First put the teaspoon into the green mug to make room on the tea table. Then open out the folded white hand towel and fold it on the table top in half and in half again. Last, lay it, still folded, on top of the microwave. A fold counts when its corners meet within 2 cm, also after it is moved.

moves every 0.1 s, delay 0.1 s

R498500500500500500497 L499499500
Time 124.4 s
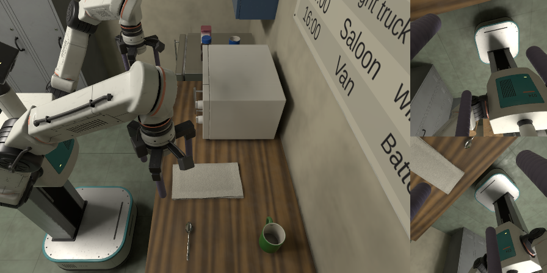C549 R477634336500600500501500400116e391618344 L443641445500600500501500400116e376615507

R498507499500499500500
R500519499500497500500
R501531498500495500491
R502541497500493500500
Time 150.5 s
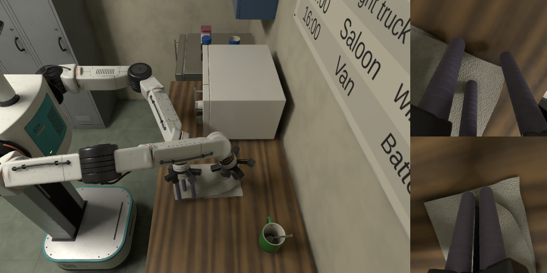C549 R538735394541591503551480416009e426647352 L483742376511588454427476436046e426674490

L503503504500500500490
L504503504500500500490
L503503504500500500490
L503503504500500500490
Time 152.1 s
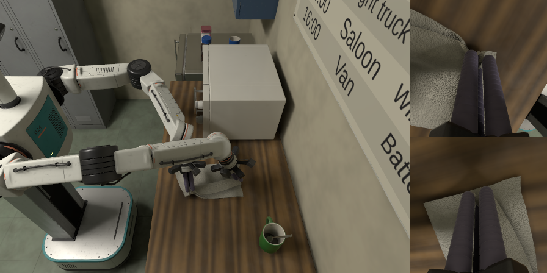C549 R539734394541591503551480416009e426648352 L486734380511588454427476436009e426671492

Le500502498
hold
hold
hold
hold
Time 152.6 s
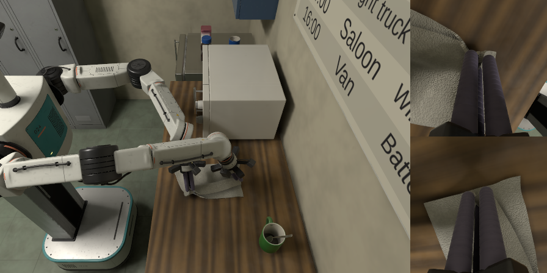C549 R538735394541591503551480416009e426648352 L486735380511588454427476436009e426671492

L498498499
hold
L499499500
hold
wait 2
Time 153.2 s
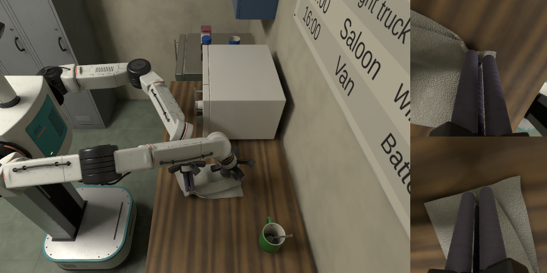C549 R538735394541591503551480416009e426648352 L486735380511588454427476436009e426671492

hold
L499508499
L499518498e500514495
L499520498500499499500e500516496
L499516499501499499513
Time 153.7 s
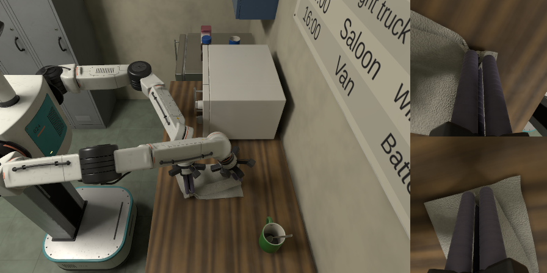C549 R539735394541591503551480416009e426648352 L486741379512588454427476436009e426674491

L497509498
L495501497500500500523
L494501496
L496502498500500500511
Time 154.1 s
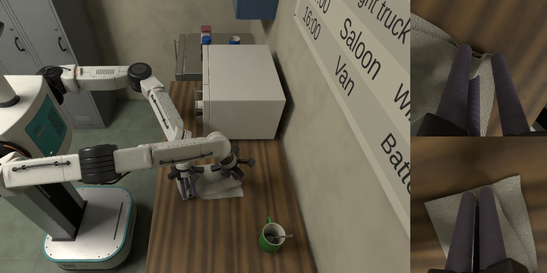C549 R538734394541591503551480416009e426648352 L485742378512588455427477436032e426675490

L495502497
L495501498501500500515
L493501496
L494502497
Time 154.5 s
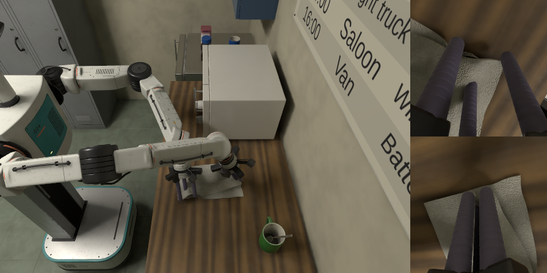C549 R538735394541591503551480416009e426648352 L483742376513588455427478436056e426673490

hold
L496500498
L497492499
L497483499e500497499
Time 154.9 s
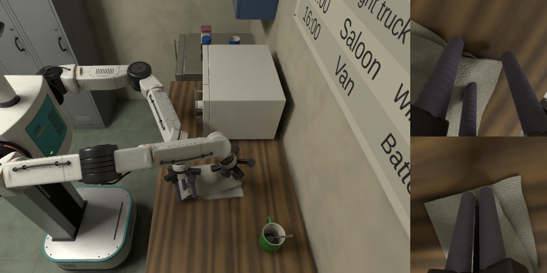C549 R539735394541591503551480416009e426648352 L482740375512588455427478435056e427672489

L498479500
L498481500
L499488500
hold
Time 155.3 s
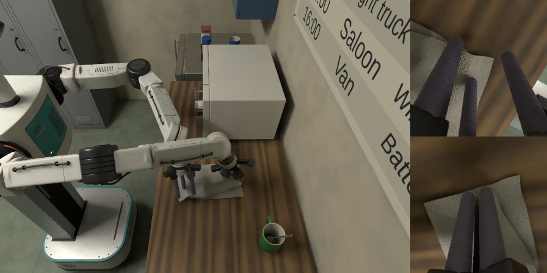C549 R538735394541591503551480416009e426648352 L482733375512588455427477436056e426669490

hold
hold
L503505501498501500485
L507511502496501499484
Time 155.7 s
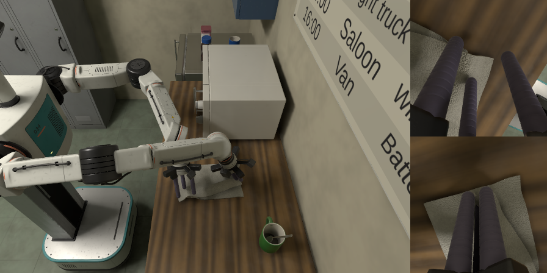C549 R538735394541591503551480416009e426648352 L483734375512588454427476436056e426670490

L506514503497501499500
L502513502e500517498
L500513501e500513497
L499512500e500510496
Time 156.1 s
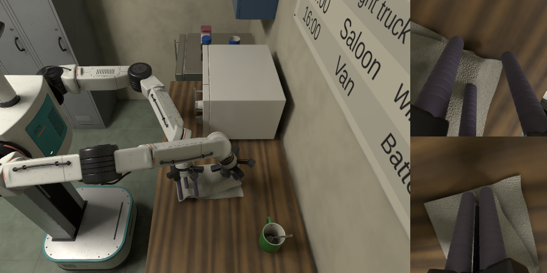C549 R539735394541591503551480416009e426648352 L485741376512587451426475438051e426676491

L499507501500500500490e500508497
L499504502499500500490e500506499
L500504503500500500490
L501504504500500501490
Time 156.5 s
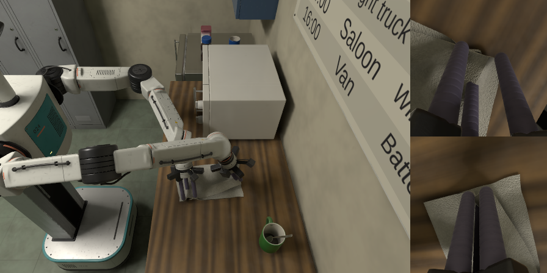C549 R538735394541591503551480416009e426648352 L485742377513586451426476438031e426677491

L500504503500500501490
L500504504501500500490
L500504504501500500490
L499503501500500501490
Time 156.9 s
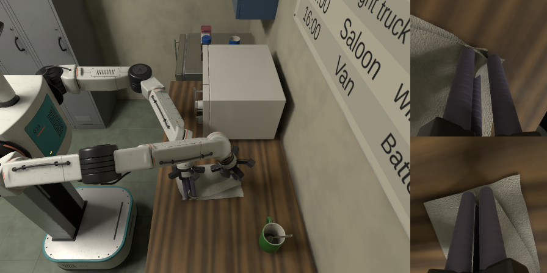C549 R538735394540591503551480416009e426648352 L486743377513586451426475438021e426677492

L498503501500500501490
L498501501500500501492
L496493502501500501493
L495484503501500500494
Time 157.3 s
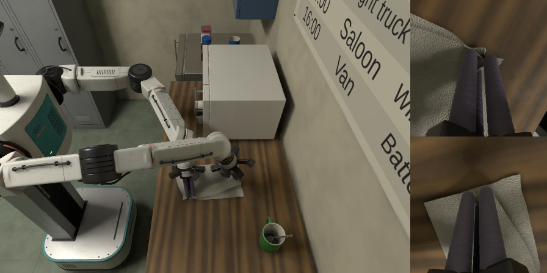C549 R538735394541591503551480416009e426648352 L486741378512586451426475438012e426676492

L494480502500500500494
L494481502500500500495e500494502
L496488501500500500495
L498496500
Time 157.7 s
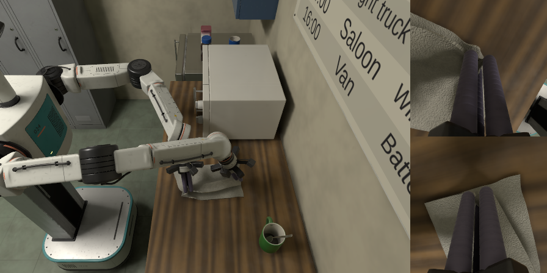C549 R538735394541591503551480416009e426648352 L484735379512586451426475437010e426672494

hold
hold
hold
hold
R497488505502500500500 L497487506500501500500
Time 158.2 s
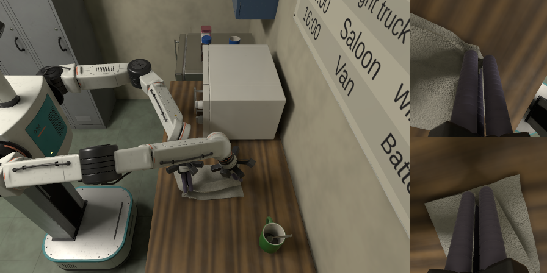C549 R538735394540591503551480416009e426648352 L484734379512586451426475437010e426672494

R496477510503500500500 L495475512
R494467514504501500500 L493463517500502501500e497488513
R492461517505501500500 L492457521e496486515
R492459518506501500500 L491455522500502501500e494480517
